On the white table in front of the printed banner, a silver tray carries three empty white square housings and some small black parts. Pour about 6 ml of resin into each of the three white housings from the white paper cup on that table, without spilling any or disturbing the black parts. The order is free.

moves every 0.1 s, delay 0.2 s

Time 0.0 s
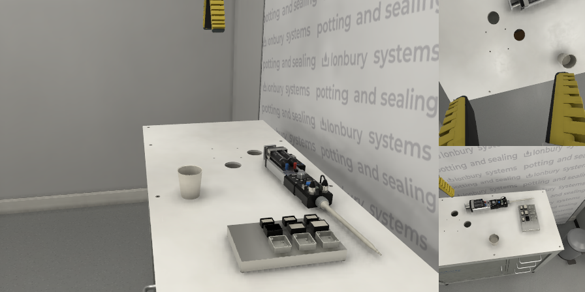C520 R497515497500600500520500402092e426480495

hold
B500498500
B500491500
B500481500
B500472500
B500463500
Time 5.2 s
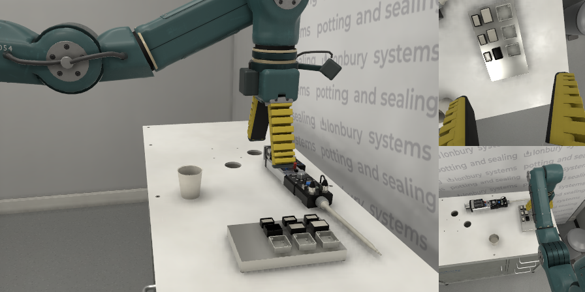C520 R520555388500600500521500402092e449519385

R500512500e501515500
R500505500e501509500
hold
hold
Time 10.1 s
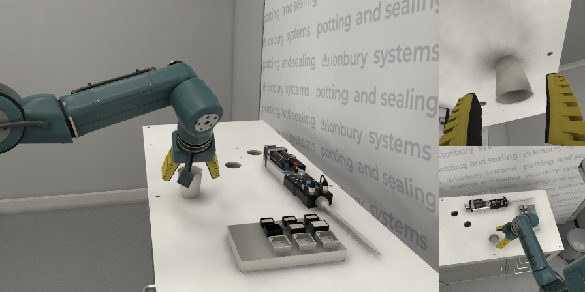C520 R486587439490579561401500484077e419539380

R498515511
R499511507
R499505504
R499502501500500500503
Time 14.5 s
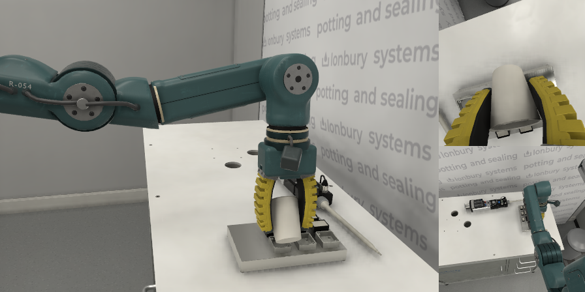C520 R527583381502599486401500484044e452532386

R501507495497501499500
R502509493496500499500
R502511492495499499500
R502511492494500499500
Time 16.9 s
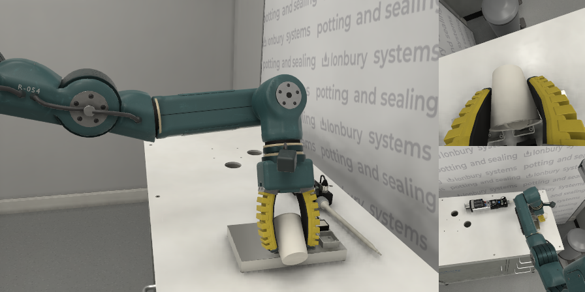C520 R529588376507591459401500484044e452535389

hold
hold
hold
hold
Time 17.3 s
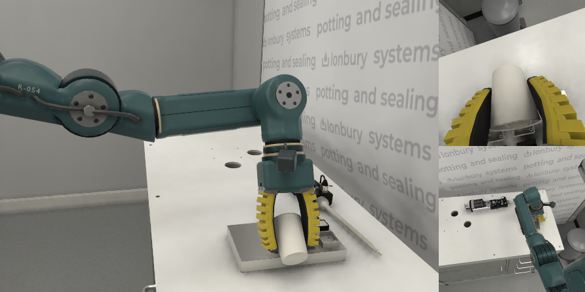C520 R529588376507591459401500484044e452535389

hold
hold
hold
hold
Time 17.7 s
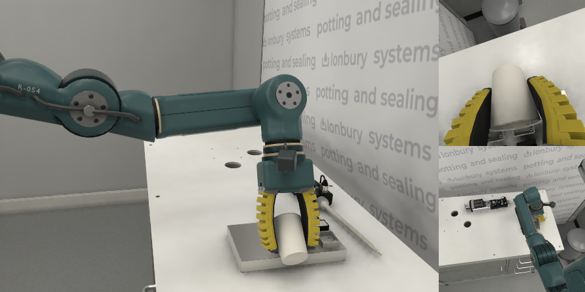C520 R529588376507591459401500484044e452535389

hold
hold
hold
hold
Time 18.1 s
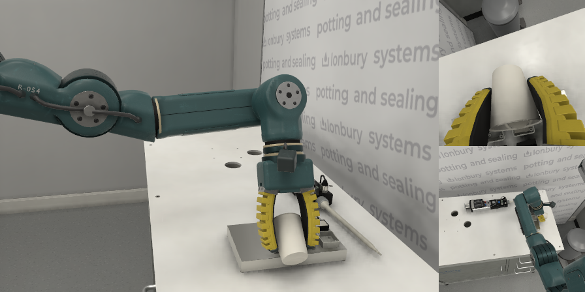C520 R529588376507591459401500484044e452535389

hold
hold
hold
hold
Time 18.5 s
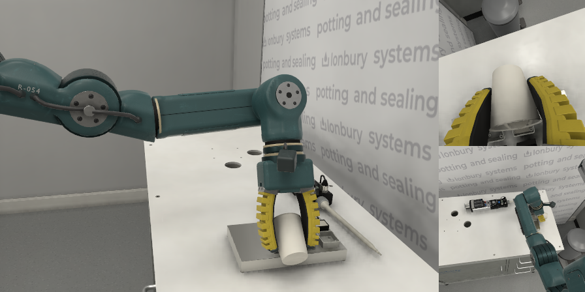C520 R529588376507591459401500484044e452535389

hold
hold
hold
hold
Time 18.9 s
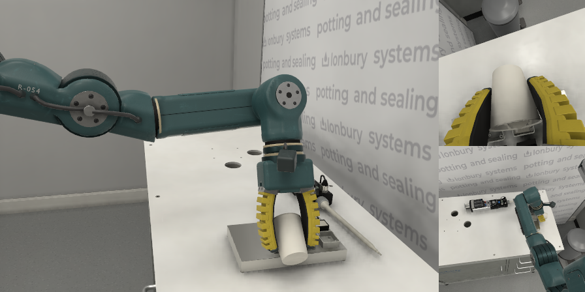C520 R529588376507591459401500484044e452535389

hold
hold
hold
hold
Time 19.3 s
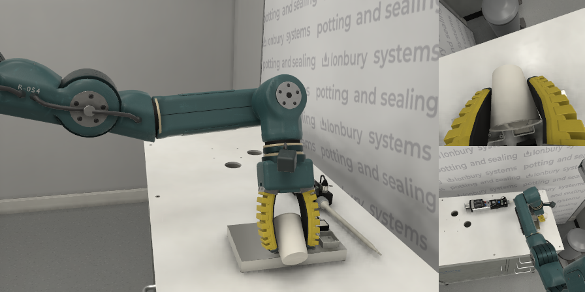C520 R529588376507591459401500484044e452535389

hold
hold
hold
hold
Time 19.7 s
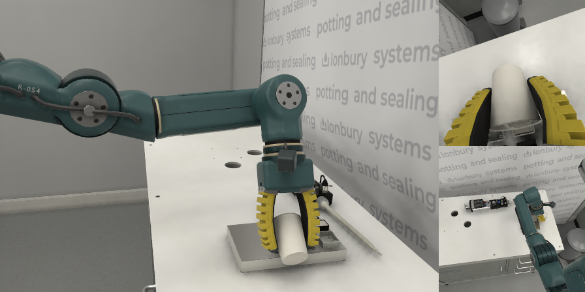C520 R529588376507591459401500484044e452535389

R500500500501500500500
R500501501503500500500
R500502502505500501500
R499503502508500502500
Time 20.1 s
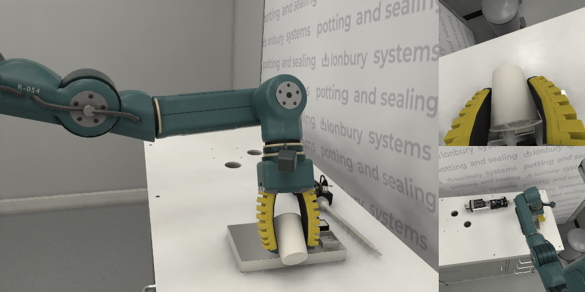C520 R529588376507591460401501484044e452535389

R499502502509500502500
R499502502508500501500
R500502502505500501500
R500501501
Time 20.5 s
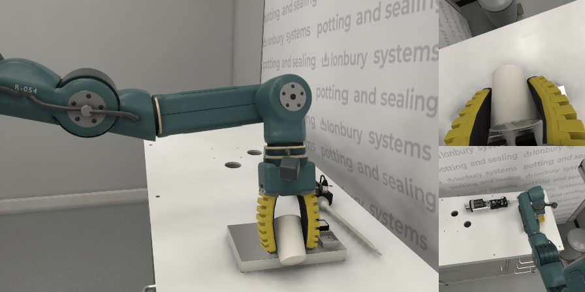C520 R529589377505595470401500485044e452535388

hold
hold
hold
hold
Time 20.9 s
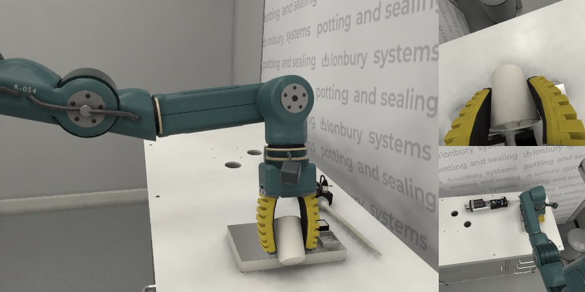C520 R529590377504596473401500485044e452535387

hold
hold
hold
R502500500
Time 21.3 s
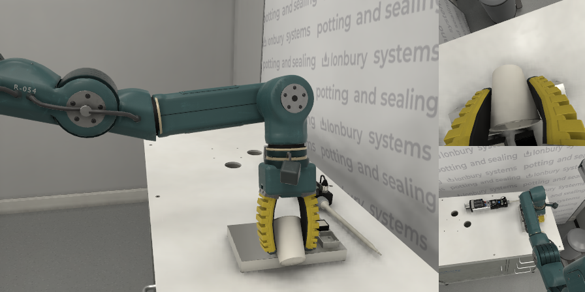C520 R529590377504596473401500485044e452535387

R508500501
R514500503
R520499504
R521499505
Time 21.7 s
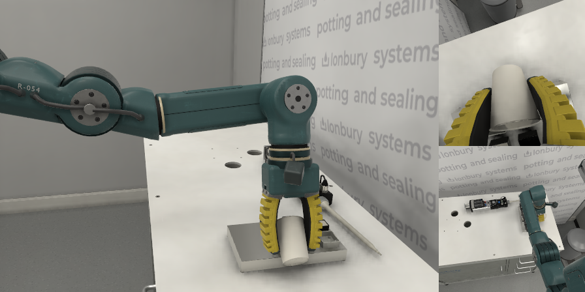C520 R530590377504596473401500485044e453534388

R518498504498500499500
R511498502495500499500
R505497501493500498500
R502496500491500498500
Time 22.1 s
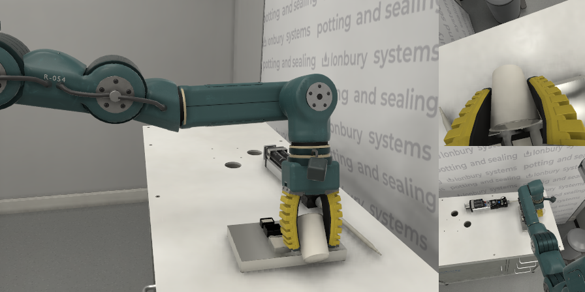C520 R539590379504595471401500485044e462530390

R500496499490500498500
R500496499490500498500
R500496500491500498500
R500498500493500499500
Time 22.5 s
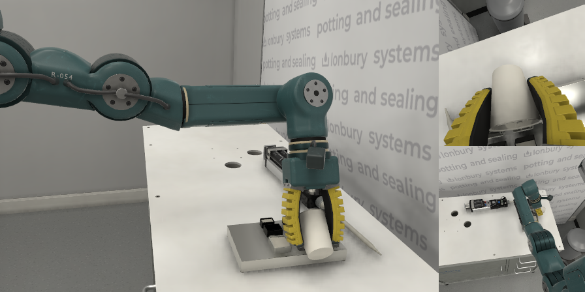C520 R539588379507591458401500485044e463530393

R500499500496500499500
hold
hold
hold
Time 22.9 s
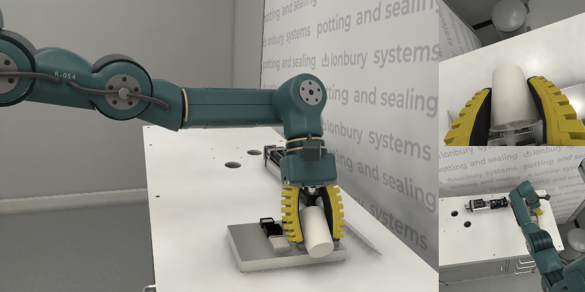C520 R540587379508587451401501485044e462530395

hold
hold
hold
hold
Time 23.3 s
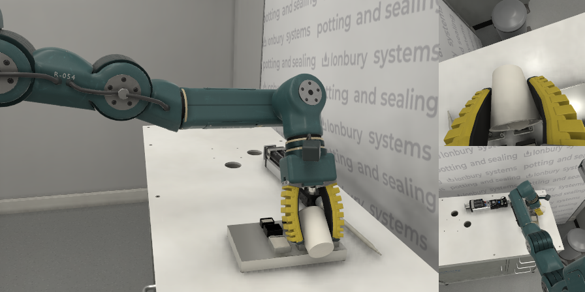C520 R539587379508587451401501485044e462530395

hold
hold
hold
hold
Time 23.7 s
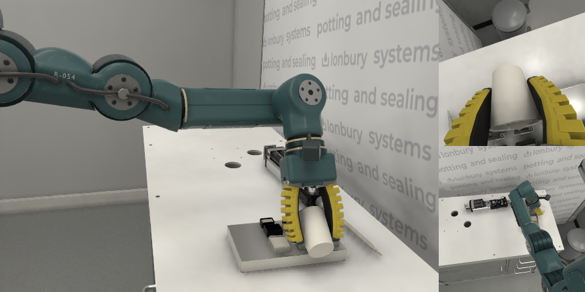C520 R539587379508587451401501485044e462530395

hold
hold
hold
hold
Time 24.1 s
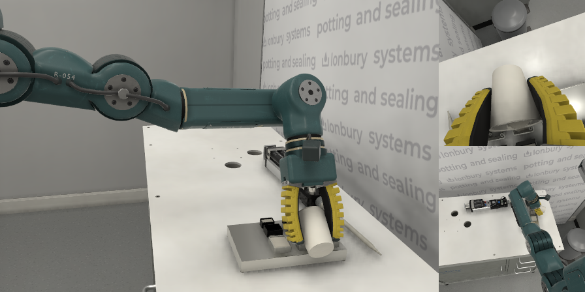C520 R539587379508587451401501485044e462530395

hold
hold
hold
hold
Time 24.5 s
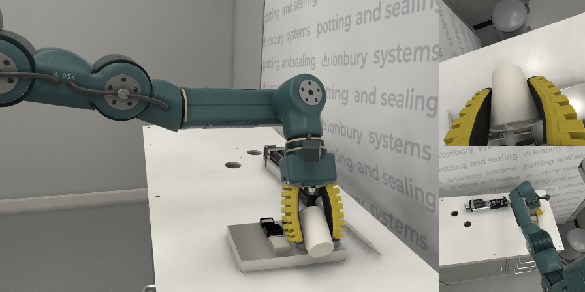C520 R539587379508587451401501485044e462530395

hold
hold
hold
hold
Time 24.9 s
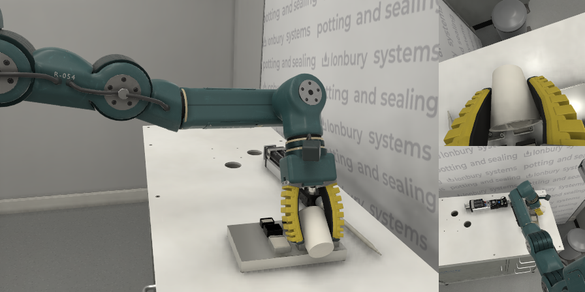C520 R539587379508587451401501485044e462530395

hold
hold
hold
hold
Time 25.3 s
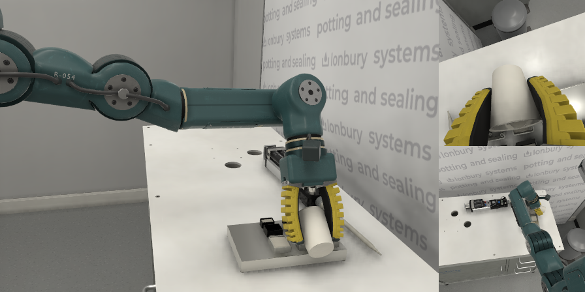C520 R539587379508587451401501485044e462530395

hold
hold
hold
hold
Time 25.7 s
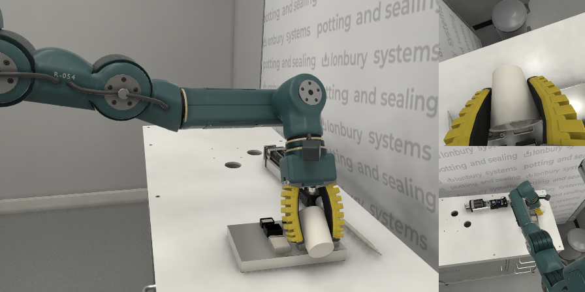C520 R539587379508587451401501485044e462530395

hold
hold
hold
hold
